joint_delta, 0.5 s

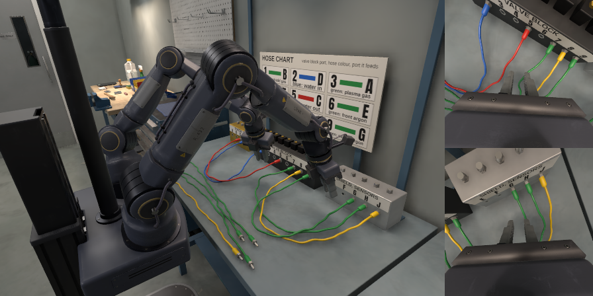R joints 3 32 -7 93 -32 35 31, 567 -324 109, 33 -11 -94, -33 -94 -1, 22. L joints -32 52 4 83 -46 55 87, 534 -31 114, 31 14 -94, 42 -91 1, 22. Torso joints 530. Base. Camera -25 -769 575, 43 81 -41, 87 -49 -7

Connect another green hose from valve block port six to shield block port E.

R377457402627421482779500 L506379423701497456671500 B500500500
